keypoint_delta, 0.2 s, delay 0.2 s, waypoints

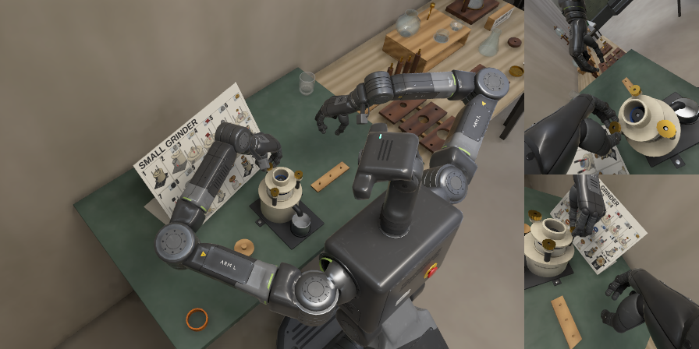R 201 1076 918, 0 100 0, -94 0 33, 26, tips 15 26 124, 24 67 125, 6 67 125, -10 40 66, -22 39 60. L 8 1095 800, 0 100 0, -77 0 -64, 14, tips 16 -32 124, 24 -63 126, 5 -60 125, -10 -42 56, -22 -41 51. Base. Camera 2078, -1 82 57, 100 1 0

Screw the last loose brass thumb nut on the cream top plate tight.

R500500500495500502504500499t500500500i500500500m500500500r500500500l501500499 L501500501508501515493501485t494476490i498516494m501508496r500499500l500500500 B500500500
